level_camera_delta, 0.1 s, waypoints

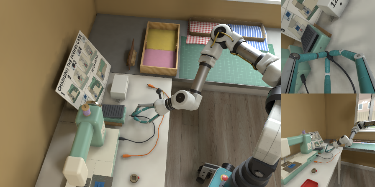R -19 1192 770, -78 61 10, 61 79 -7, 9, tips 0 -10 197, 11 4 198, -11 4 198. Base. Camera 1982, 1 79 61, 100 -1 0

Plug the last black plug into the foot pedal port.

R496501500499496501491t500501500i493499498m506499498 B500500500
